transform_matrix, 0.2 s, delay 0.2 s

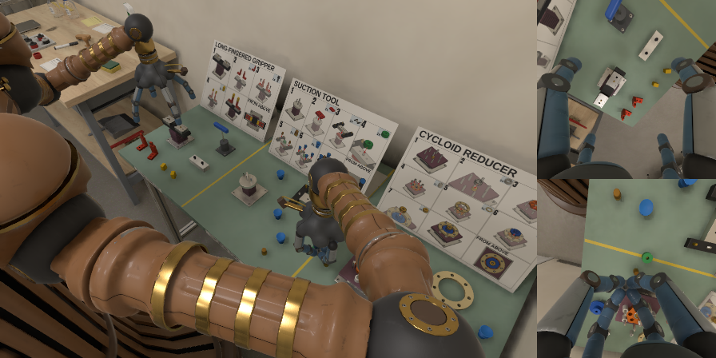R 534 -302 116, 0 0 -100, 94 -33 0, 11, tips 0 -18 177, 15 0 176, 0 13 176, -16 -1 176. L 449 446 214, 0 0 -100, 0 -100 0, 195, tips 0 110 179, 110 0 179, 0 -110 179, -110 0 179. Base. Camera 184 -621 900, 37 57 -73, 81 -59 -6
right matrix: 0.328 0.945 -0.001 0.534 0.945 -0.328 0.002 -0.302 0.002 -0.001 -1.000 0.116; gripper: 0.011; thumb: 0.000 -0.018 0.177; index: 0.015 0.000 0.176; middle: 0.000 0.013 0.176; ring: -0.016 -0.001 0.176
left matrix: 1.000 0.000 -0.001 0.449 0.000 -1.000 0.001 0.446 -0.001 -0.001 -1.000 0.214; gripper: 0.195; thumb: 0.000 0.110 0.179; index: 0.110 0.000 0.179; middle: 0.000 -0.110 0.179; ring: -0.110 0.000 0.179
base: 0.000 0.000 0.000

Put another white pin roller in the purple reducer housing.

right matrix: 0.202 0.979 0.002 0.582 0.979 -0.202 0.005 -0.353 0.006 0.001 -1.000 0.114; gripper: 0.000; thumb: 0.000 -0.012 0.174; index: 0.006 0.000 0.171; middle: 0.000 0.005 0.171; ring: -0.006 0.000 0.171
